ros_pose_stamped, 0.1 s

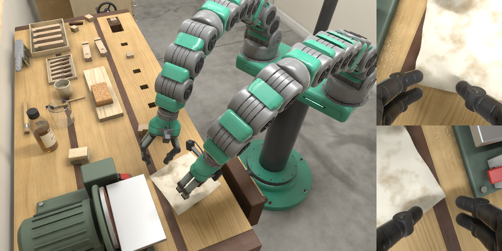R 865 -33 937, 39 6 -92, 74 -61 27, 38, tips 0 -28 146, 12 27 146, -12 27 147. L 864 112 937, 22 -27 -94, -97 5 -24, 38, tips 0 28 145, 12 -27 147, -12 -27 147. Camera 1205 427 1670, -50 -48 -72, -70 71 0
right_pose: {position: {x: 0.8654, y: -0.0330, z: 0.9369}, orientation: {x: 0.878, y: 0.435, z: 0.190, w: 0.061}}
right_gripper: {position: 0.0384}
right_thumb: {thumb_x: 0.0000, thumb_y: -0.0284, thumb_z: 0.1458}
right_index: {index_x: 0.0115, index_y: 0.0268, index_z: 0.1463}
right_middle: {middle_x: -0.0115, middle_y: 0.0274, middle_z: 0.1466}
left_pose: {position: {x: 0.8639, y: 0.1116, z: 0.9367}, orientation: {x: 0.668, y: -0.723, z: 0.176, w: 0.008}}
left_gripper: {position: 0.0381}
left_thumb: {thumb_x: 0.0000, thumb_y: 0.0283, thumb_z: 0.1454}
left_index: {index_x: 0.0115, index_y: -0.0269, index_z: 0.1468}
left_middle: {middle_x: -0.0115, middle_y: -0.0268, middle_z: 0.1468}

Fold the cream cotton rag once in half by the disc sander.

right_pose: {position: {x: 0.8420, y: -0.0229, z: 0.9477}, orientation: {x: 0.826, y: 0.544, z: 0.145, w: 0.036}}
right_gripper: {position: 0.0383}
right_thumb: {thumb_x: 0.0000, thumb_y: -0.0287, thumb_z: 0.1454}
right_index: {index_x: 0.0115, index_y: 0.0265, index_z: 0.1465}
right_middle: {middle_x: -0.0115, middle_y: 0.0275, middle_z: 0.1466}
left_pose: {position: {x: 0.8476, y: 0.1143, z: 0.9479}, orientation: {x: 0.661, y: -0.734, z: 0.153, w: 0.023}}
left_thumb: {thumb_x: 0.0000, thumb_y: 0.0285, thumb_z: 0.1453}
left_index: {index_x: 0.0115, index_y: -0.0270, index_z: 0.1468}
left_middle: {middle_x: -0.0115, middle_y: -0.0270, middle_z: 0.1468}
